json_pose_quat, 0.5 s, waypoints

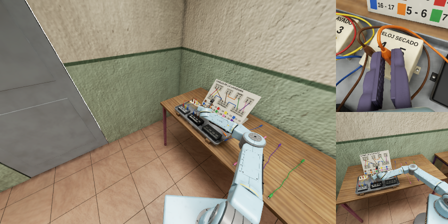R 831 -115 117, 85 -32 -42, -36 -93 0, 9. Base. Camera 25 190 744, 76 5 -65, 6 -100 0
{"arm": {"position": [0.831, -0.115, 0.117], "rotation": [0.097, 0.828, -0.152, 0.531], "gripper": 0.009}, "base": [0.000, 0.000, 0.000]}

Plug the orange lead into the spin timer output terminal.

{"arm": {"position": [0.831, -0.117, 0.107], "gripper": 0.000}}
